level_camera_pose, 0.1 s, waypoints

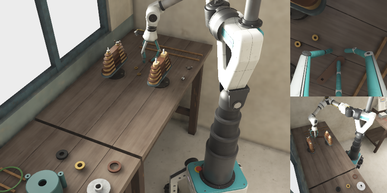R -14 1035 1644, -13 99 1, 56 7 83, 47, tips 0 -30 199, 26 15 199, -26 15 199. Base. Camera 1051, -2 63 78, 100 3 0
R496759661487599501556507583047t500500500i500500500m500500500 B500500500

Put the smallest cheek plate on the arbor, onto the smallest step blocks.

R498754661486599501555507583051t500498500i502501500m497505501 B500501500
